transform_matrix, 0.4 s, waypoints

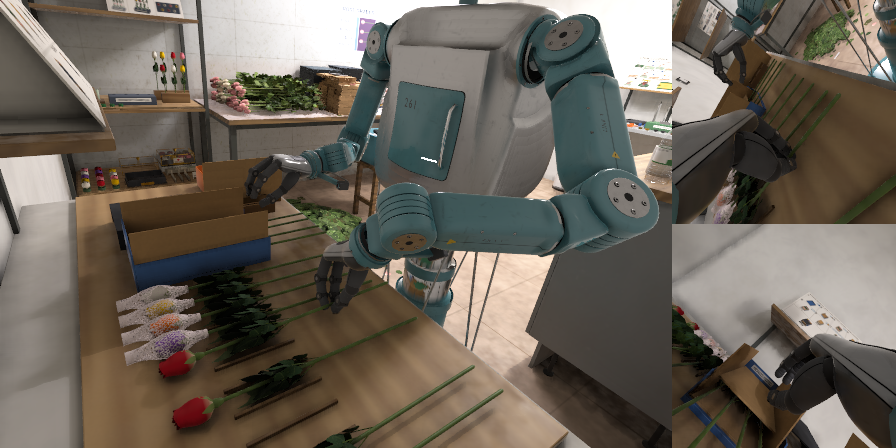R 490 -88 920, 74 8 -67, 65 14 74, 20, tips 15 29 124, 21 64 126, 4 64 125. L 484 210 841, 19 0 -98, 1 100 0, 0, tips 15 -41 123, 21 -52 125, 4 -54 125. Base. Camera 767 604 1219, -51 -74 -43, -84 54 7
right matrix: -0.156 0.653 0.741 0.490 0.987 0.141 0.083 -0.088 -0.050 0.744 -0.666 0.920; gripper: 0.020; thumb: 0.015 0.029 0.124; index: 0.021 0.064 0.126; middle: 0.004 0.064 0.125
left matrix: -0.982 0.013 0.191 0.484 0.013 1.000 0.000 0.210 -0.191 0.003 -0.982 0.841; gripper: 0.000; thumb: 0.015 -0.041 0.123; index: 0.021 -0.052 0.125; middle: 0.004 -0.054 0.125
base: 0.000 0.000 0.000

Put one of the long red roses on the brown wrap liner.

right matrix: -0.246 0.565 0.787 0.418 0.923 0.385 0.013 -0.144 -0.296 0.730 -0.616 0.908; gripper: 0.024; thumb: 0.015 0.027 0.124; index: 0.021 0.066 0.126; middle: 0.004 0.067 0.125
left matrix: -0.892 0.020 0.452 0.491 0.016 1.000 -0.012 0.207 -0.452 -0.004 -0.892 0.899; thumb: 0.016 -0.050 0.121; index: 0.020 -0.046 0.122; middle: 0.005 -0.050 0.123
